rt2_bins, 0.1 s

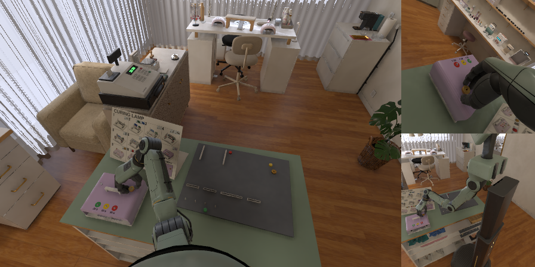R 595 225 111, 0 3 -100, -13 99 3, 25, tips 19 34 148, 31 78 150, 8 78 150, -13 48 80. Base. Camera 110 -14 921, 69 -11 -72, -16 -99 0

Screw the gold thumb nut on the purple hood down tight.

0 128 128 128 128 128 109 230 129 136 126 128 125 127 128 125 126 128 128 126 128 128 128
